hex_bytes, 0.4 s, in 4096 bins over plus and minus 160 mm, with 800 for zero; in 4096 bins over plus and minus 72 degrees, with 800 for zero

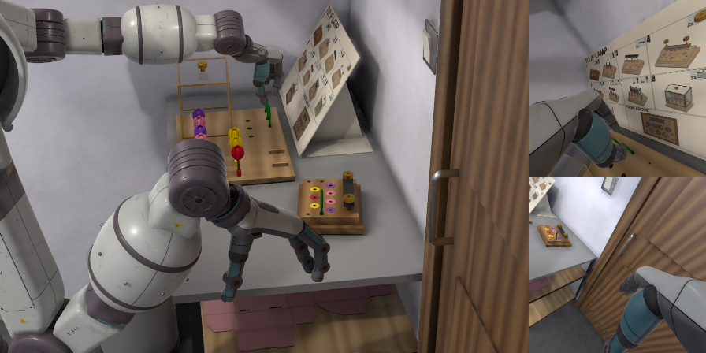R -16 811 1117, 0 100 0, 91 0 42, 119, tips 21 -13 152, 30 130 154, 6 130 155. L -18 949 2129, 6 100 8, -55 10 -83, 14, tips 21 -34 153, 23 -83 155, 9 -54 93. Base. Camera 1068, -2 49 87, 100 3 0

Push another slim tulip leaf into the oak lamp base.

8008008008008008000008008008008008008008008008007BF7DB8FA8037FD7E1E2E800800800800800800800800800800800800
